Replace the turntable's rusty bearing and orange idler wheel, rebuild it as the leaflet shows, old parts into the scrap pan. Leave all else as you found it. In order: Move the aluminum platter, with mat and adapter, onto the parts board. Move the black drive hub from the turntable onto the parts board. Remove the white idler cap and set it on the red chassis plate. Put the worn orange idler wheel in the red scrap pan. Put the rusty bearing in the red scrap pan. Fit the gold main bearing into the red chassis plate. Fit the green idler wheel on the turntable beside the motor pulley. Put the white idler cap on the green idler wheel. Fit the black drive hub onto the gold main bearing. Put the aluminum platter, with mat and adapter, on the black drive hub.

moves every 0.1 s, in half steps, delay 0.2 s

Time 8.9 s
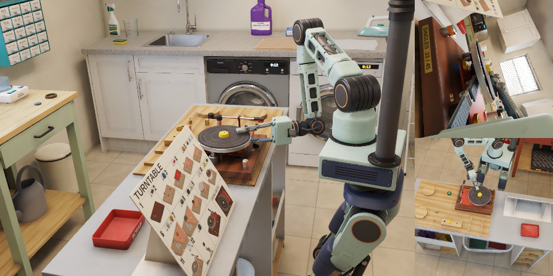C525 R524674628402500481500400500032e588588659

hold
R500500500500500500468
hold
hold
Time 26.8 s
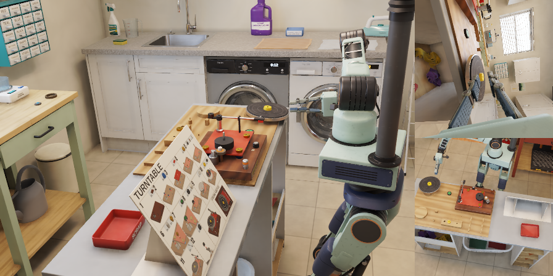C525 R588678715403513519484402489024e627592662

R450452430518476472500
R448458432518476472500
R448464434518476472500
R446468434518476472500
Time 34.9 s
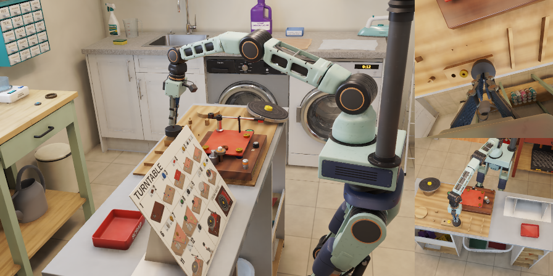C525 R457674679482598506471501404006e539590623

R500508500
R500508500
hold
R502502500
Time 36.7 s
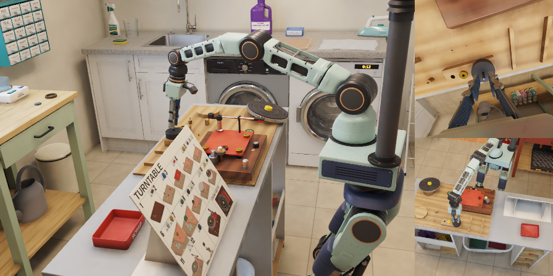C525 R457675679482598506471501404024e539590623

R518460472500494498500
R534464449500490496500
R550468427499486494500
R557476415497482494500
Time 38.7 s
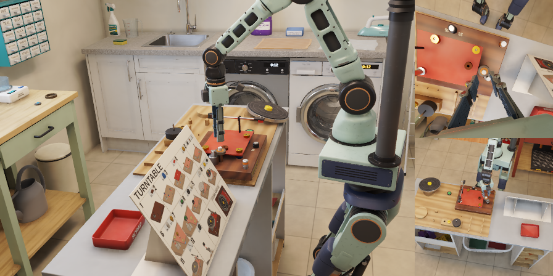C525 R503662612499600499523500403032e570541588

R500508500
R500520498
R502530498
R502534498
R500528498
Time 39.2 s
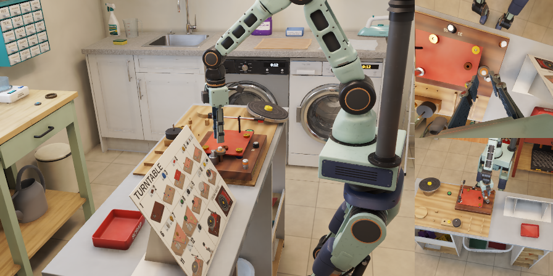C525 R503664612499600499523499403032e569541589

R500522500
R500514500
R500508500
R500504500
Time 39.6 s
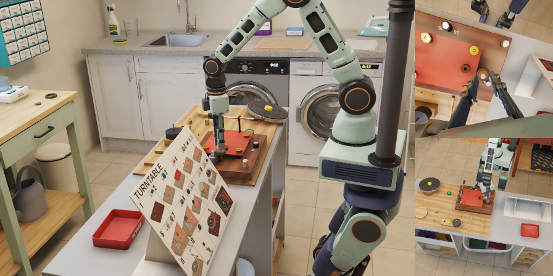C525 R503670611500600499523499403032e566543590

hold
R500502500500500500468
hold
hold
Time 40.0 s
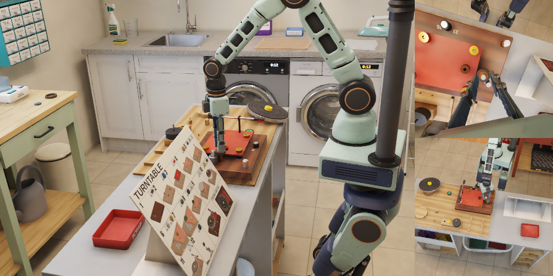C525 R503672612499600499523499403032e565544590

hold
hold
hold
hold
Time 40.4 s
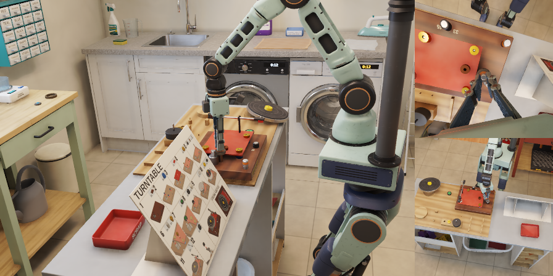C525 R503672612499600499523500403014e565544590

hold
R502484500
R502470502
R504470518
R505484540
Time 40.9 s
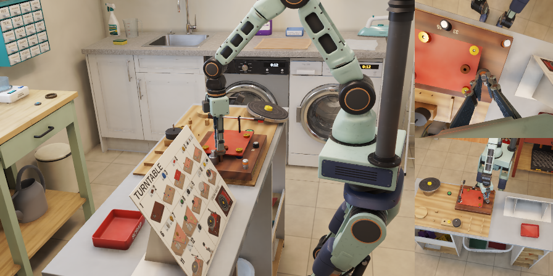C525 R503670612499600499523499403014e567543589

R510498567
R513510587
R516522595
R516530591
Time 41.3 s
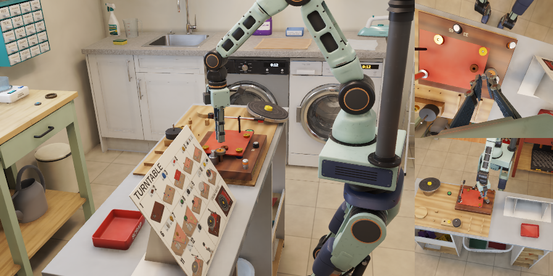C525 R505667622500600499523499403014e567544595

R514534571
R508532545
R502526522
R501520506
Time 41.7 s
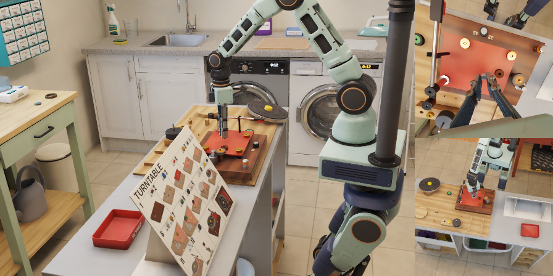C525 R508673639500600499523499403014e564547602

R500514500
R500508498
R500504498
hold
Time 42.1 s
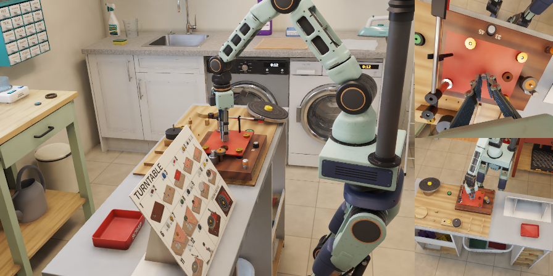C525 R508677642500600499523500403014e562549604

hold
R500502500500500500518
hold
hold
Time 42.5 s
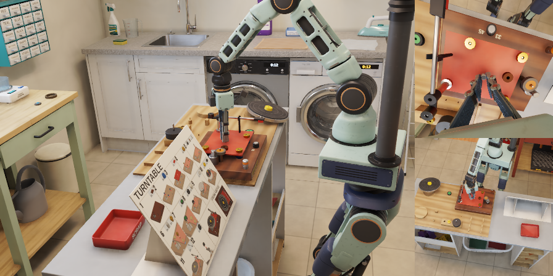C525 R508678642500600500523500403014e562549604

hold
R500490500
R500476500
R497460490500500500525
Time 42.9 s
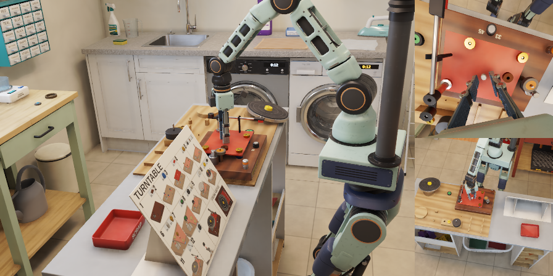C525 R508678642500600500523500403032e562550604

R496448472
R491448447
R487458423
R484472409
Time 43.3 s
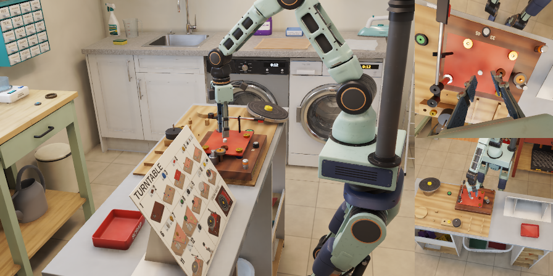C525 R507667635499600500523500403053e567544599

R482484403
R487498417
R491510443
R493512468
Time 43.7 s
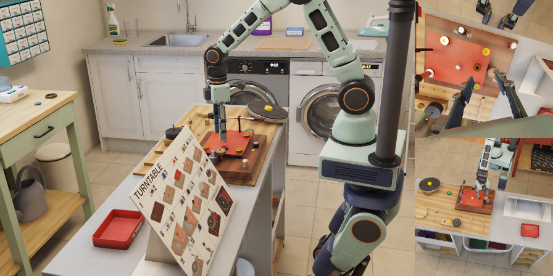C525 R504663617499600500523500403057e570541592

R497508488
R500502498
hold
hold
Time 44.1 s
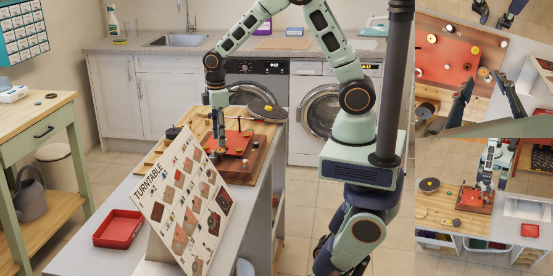C525 R503665612499600500523500403057e569541589

R500512500
R500526500
R500536500
R500534502
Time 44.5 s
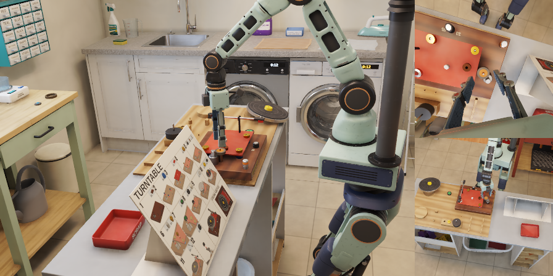C525 R503667611499600499523500403057e568542589

R500528500
R502520500
R500512500
R500506500
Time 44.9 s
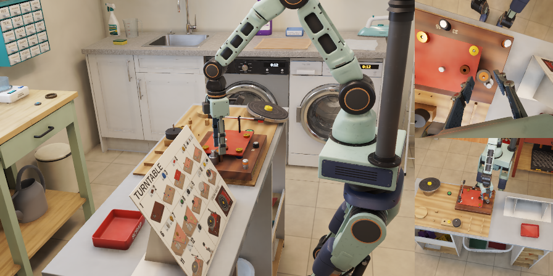C525 R503674612499600499523499403057e564544591

hold
hold
R500500500500500500470
hold
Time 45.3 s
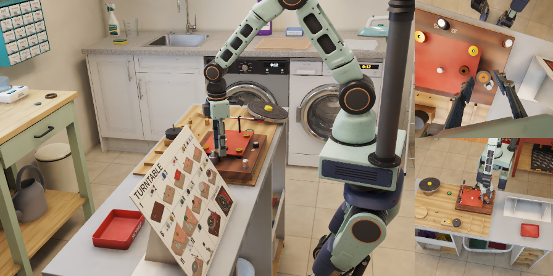C525 R503675612499600499523500403057e563545591

hold
hold
hold
hold
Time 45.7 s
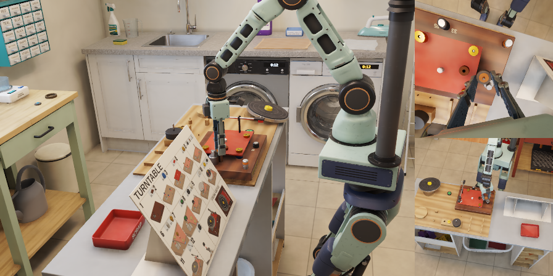C525 R503675612499600499523500403038e563545591

hold
hold
R500492500
R500482500
R500472500
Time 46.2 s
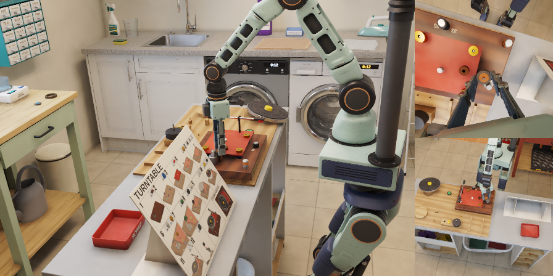C525 R503675612499600499523499403038e564545591

R496462502
R481458512500498502500
R460454523499494506500
R439462537495490510500
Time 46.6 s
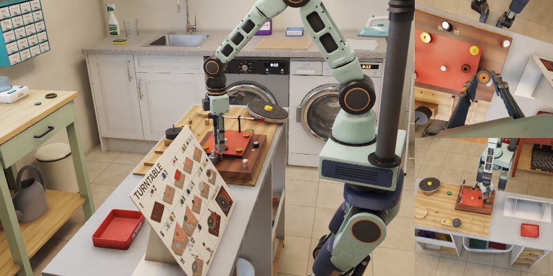C525 R503669612499600499523500403038e566543590

R420470549493488517500
R410478552492486521500
R406480554492484523500
R408486554492484523500e468536545
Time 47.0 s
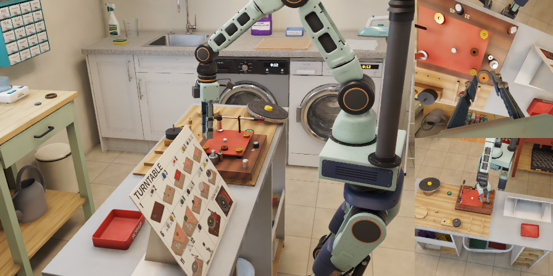C525 R488660621490599495531499405038e563546597

R408490554492486523500e466542547
R406496554494486521500e464550553
R412502552496488518500
R431510540497492514500
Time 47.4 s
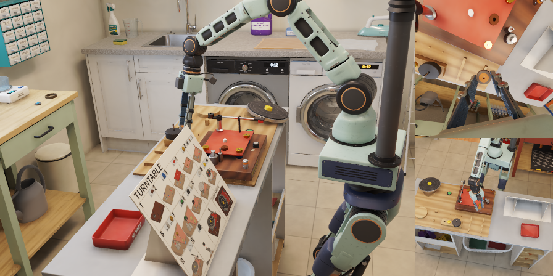C525 R468657632477596487542498409038e555556608

R458514524499496508500
R481508510499500506500
R494502503
hold
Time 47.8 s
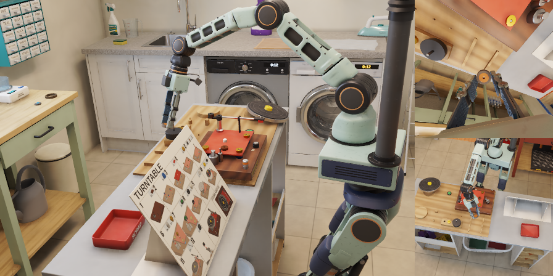C525 R456658640471594484547499412038e550564614

hold
hold
B499505500
B498513500
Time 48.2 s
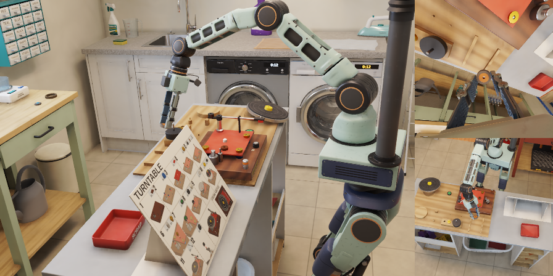C525 R455658640469594483547500412038e550564615

B496521500
B495526500
B495527500
B496525500
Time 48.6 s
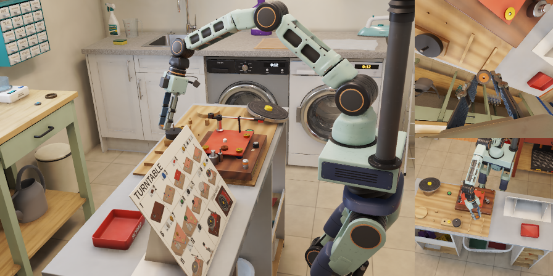C525 R453659634469594483547500412038e548564607

B497520500
B498513500
hold
hold
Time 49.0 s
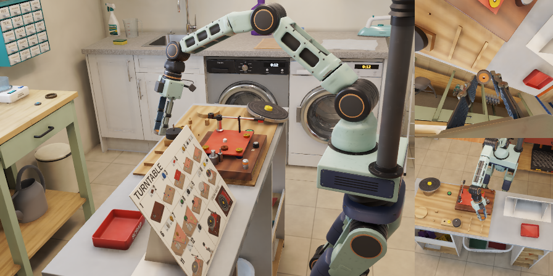C525 R450659624469594484547500412038e545564598

hold
hold
hold
hold
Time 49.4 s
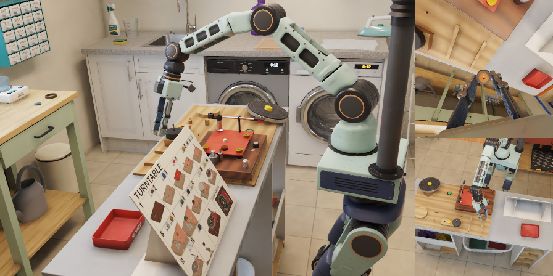C525 R450659624469594483547500412038e545564598

hold
R494504480
R490508457502498498500
R484514429504496496500
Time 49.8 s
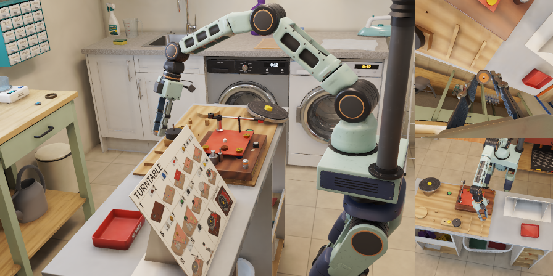C525 R449659622469594483547500412038e545564598

R478520412504494496500
R476522404504494496500
R478522402504492496500
R475522398504490496500
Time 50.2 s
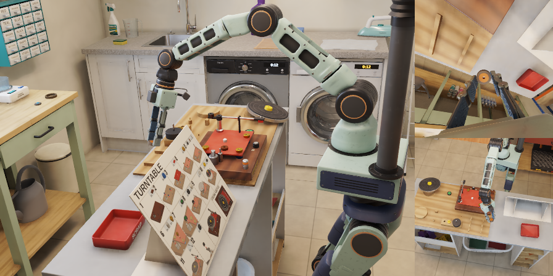C525 R445663605473595485550501414038e541564589

R475522400503490494500
R475522400503490494500
R476522402503490494500
R476522402503490494500
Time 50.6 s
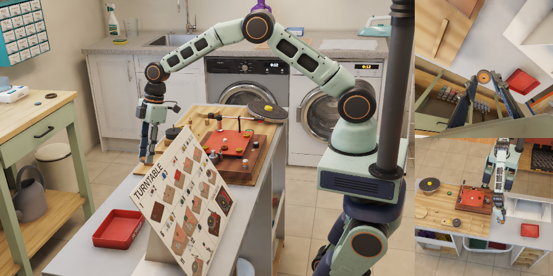C525 R439668582478597486557501418038e535567579

R476524402504490496500
R476524404504492496500
R476524404504492496500
R476526404504492496500
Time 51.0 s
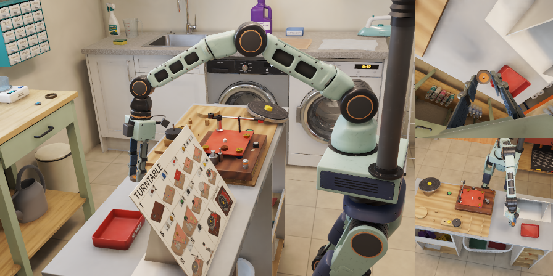C525 R434673561484598487562500422038e528575567

R476528402504492496500
R476528404504492496500
R476530410502494498500
R482528433502496498500
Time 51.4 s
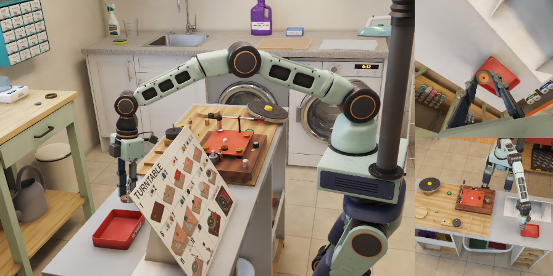C525 R429678542488599489566500425038e523584558

R488522457
R494512480
hold
hold
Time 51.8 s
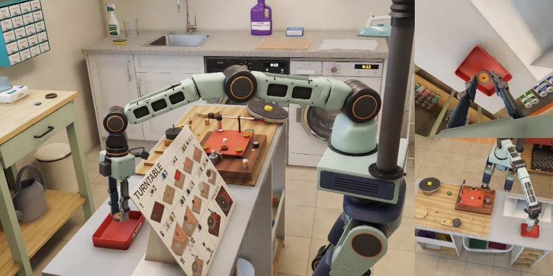C525 R426683529490599491568500427038e518599549

R500500500
hold
R497504494
R493512489
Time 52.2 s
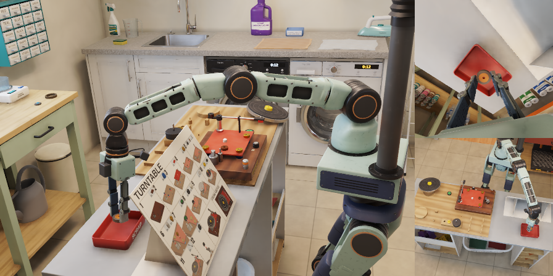C525 R426683529490599490568500427038e518599549

R489522483
R486530481
R489532487
R496532494
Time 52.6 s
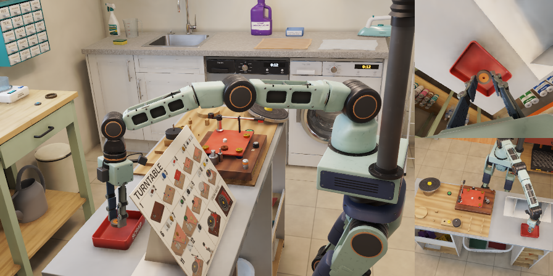C525 R424688525490599490568500427038e517609547

R500528500
R500520500
R498512500
hold
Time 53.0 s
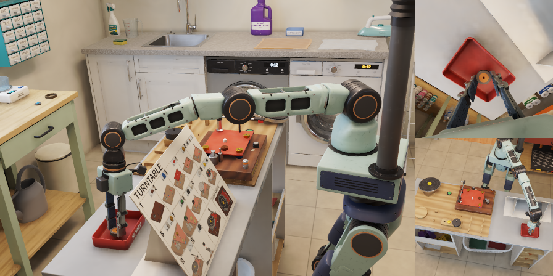C525 R423693525490599490568500427038e516613546

hold
R500502500500500500514
R500502500500500500510
hold
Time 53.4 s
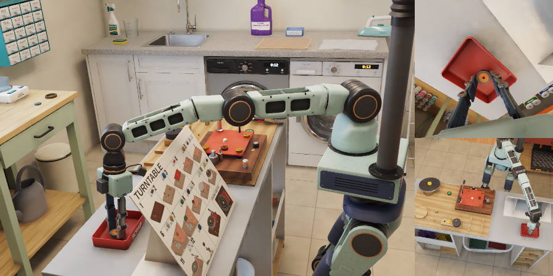C525 R423694524490599490568500427039e516615546

hold
R500496500
R500490500
R500480500
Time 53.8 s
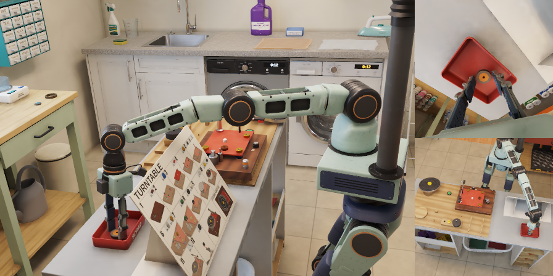C525 R423694524490599490568500427048e516614546

R500466500
R500454502500500500497
R503438512500502498500
R508428527502504498500
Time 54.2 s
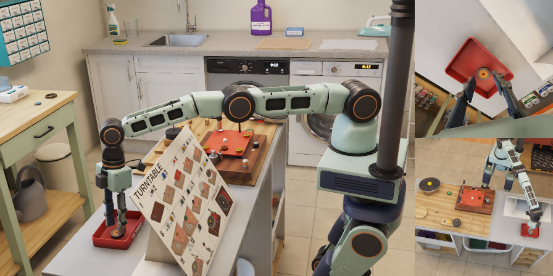C525 R423687525489599490568500427048e517610547

R519428553502506498500
R528434574500508498500
R536446587500510498500
R540458589502510496500
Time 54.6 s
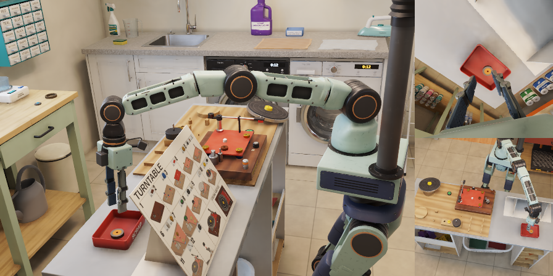C525 R427672535490599491565500424045e520592552

R544468591504510496500
R548474592502512496500e535434531
R552478592502512496500e535442529
R556480592504512496500
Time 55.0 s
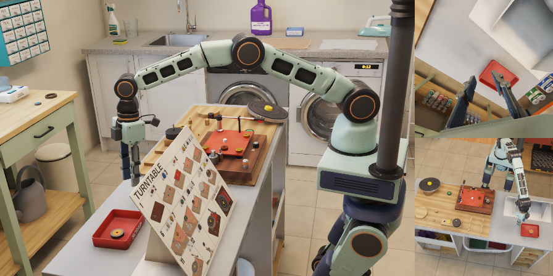C525 R435665553491599493559500420045e526578560

R560486591504514496500
R562488589502514496500
R563492583501514494500
R567494585501514494500
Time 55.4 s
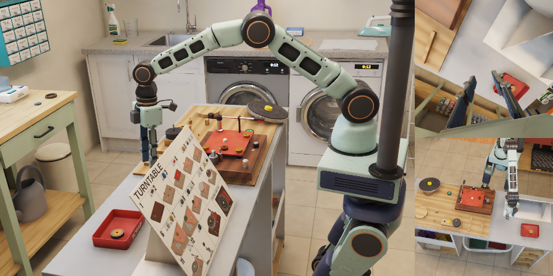C525 R449661575493600495550499413045e536563568

R571496582502514496500
R573498580504514496500
R577500578503512494500
R577502576502512496500
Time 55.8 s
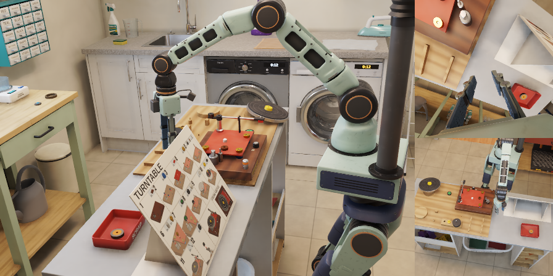C525 R465660593495600497540499408045e545555574

R581504573502512496500
R582506569502512496500
R584510565502512496500
R586512563502510496500
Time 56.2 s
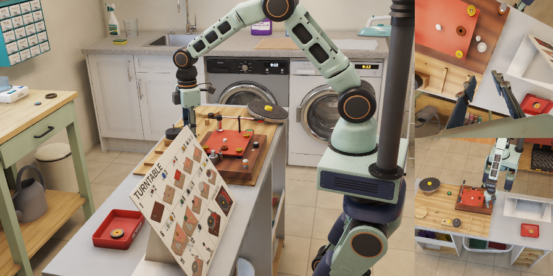C525 R480661608497600498533499406045e552550578

R585516559502508496500
R583522551502508496500
R561524535502506498500
R542524523
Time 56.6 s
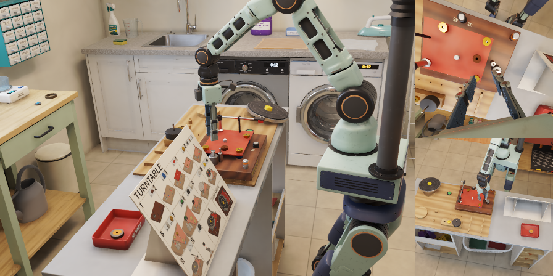C525 R501665622499600499525500403045e561545583

R519514510
hold
hold
R502514498
